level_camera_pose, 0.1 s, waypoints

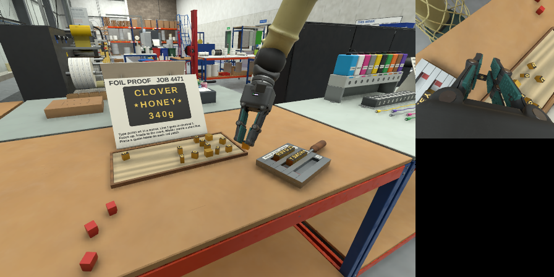R 107 238 502, -31 84 -45, -84 -1 55, 20. Base. Camera 1210, 0 43 90, 100 0 0
R527560376469584455416499555020 B500500500

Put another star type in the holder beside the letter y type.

R538561375465584458423500564017
